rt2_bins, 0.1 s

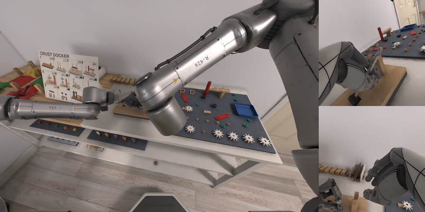R 506 31 208, 50 35 -79, 85 -37 38, 16, tips 16 35 134, 26 67 135, 7 66 135, -11 44 72. L 576 119 61, 0 -48 -87, -60 70 -39, 0, tips 19 -52 132, 28 -57 136, 6 -44 131, -11 -47 61. Base. Head 0 46. Camera 136 2 531, 70 0 -72, 0 -100 0

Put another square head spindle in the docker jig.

0 129 135 121 132 124 128 216 128 128 128 128 128 128 128 128 128 128 128 128 128 128 128 128 128 128 255 128 128 128 128 128 128 128 128 128 128 128 128 128 128 128 128 128
